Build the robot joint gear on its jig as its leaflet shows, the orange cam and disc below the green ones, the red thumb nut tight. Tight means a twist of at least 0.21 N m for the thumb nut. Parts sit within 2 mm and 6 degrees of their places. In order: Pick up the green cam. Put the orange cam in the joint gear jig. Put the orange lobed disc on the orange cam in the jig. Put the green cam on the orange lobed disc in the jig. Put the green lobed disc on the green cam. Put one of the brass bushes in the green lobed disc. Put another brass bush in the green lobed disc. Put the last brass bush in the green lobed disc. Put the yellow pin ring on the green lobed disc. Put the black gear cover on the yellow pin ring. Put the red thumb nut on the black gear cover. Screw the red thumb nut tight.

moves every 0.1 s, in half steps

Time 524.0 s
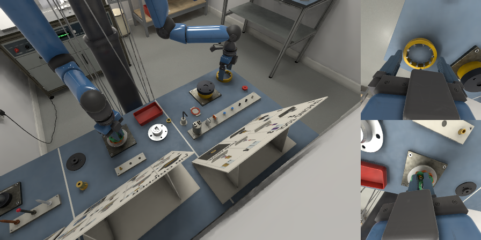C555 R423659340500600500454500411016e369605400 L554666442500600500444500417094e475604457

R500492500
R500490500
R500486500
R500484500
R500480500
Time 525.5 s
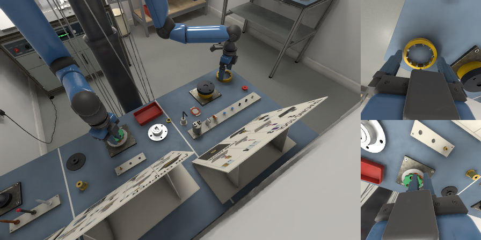C555 R425651330500600500469500405016e375605392 L554666442500600500444500417094e475604457

R506500458500474500500
R505500464498472500500
R502502468498470500500
R502508468500468500500
R502512466500466500503
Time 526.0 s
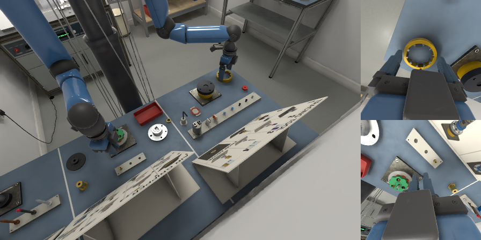C555 R426652320500600501497501400016e380603384 L554666442500600500444500417094e475604457

R502516466500468500500
R502518468498468500500
R503520472498468500500
R502520476500470500500
R504518480500470500500
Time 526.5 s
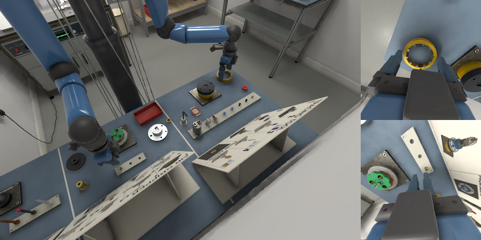C555 R426657312500600500525500403016e383601378 L554666442500600500444500417094e475604457

R505516485498472500500
R504516491498476500500
R503516493500478500500
R503516494500482500500
R503516496500484500500
